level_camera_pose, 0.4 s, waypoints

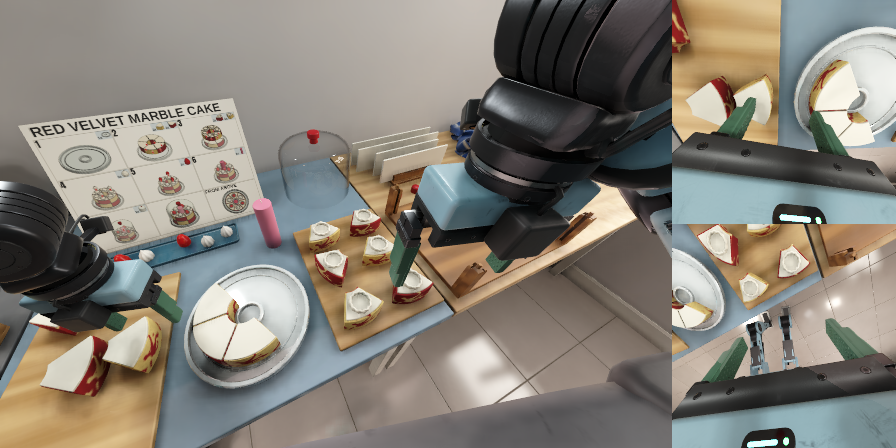R 127 214 139, 0 100 0, 99 0 15, 110. L -301 360 138, 0 100 1, 99 0 14, 75. Base. Camera 457, 0 72 69, 100 0 0
R532554285500600500599500515110 L425590284500600501599500514075 B500500500

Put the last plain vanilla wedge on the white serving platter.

R532553285 L413591278500600500595500531075
